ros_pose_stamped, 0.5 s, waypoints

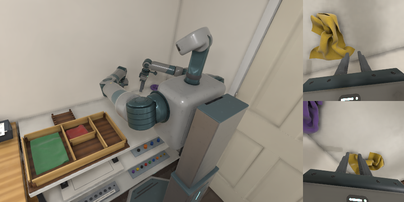R 722 -246 87, 13 4 -99, -64 76 -5, 33. L 799 -56 42, 23 -4 -97, 19 98 1, 34. Base. Camera -319 550 855, 62 -56 -56, -60 -79 12
right_pose: {position: {x: 0.7217, y: -0.2457, z: 0.0871}, orientation: {x: -0.344, y: 0.936, z: -0.004, w: 0.066}}
right_gripper: {position: 0.0333}
left_pose: {position: {x: 0.7991, y: -0.0562, z: 0.0421}, orientation: {x: 0.096, y: 0.988, z: -0.008, w: 0.120}}
left_gripper: {position: 0.0338}
base: {forward: 0.0000, left: 0.0000, turn_left: 0.000}

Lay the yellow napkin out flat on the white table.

right_pose: {position: {x: 0.7681, y: -0.2433, z: 0.0462}, orientation: {x: -0.049, y: 0.998, z: -0.002, w: 0.037}}
left_pose: {position: {x: 0.8016, y: -0.0580, z: 0.0369}, orientation: {x: 0.088, y: 0.989, z: -0.010, w: 0.120}}
base: {forward: 0.0000, left: 0.0001, turn_left: 0.000}
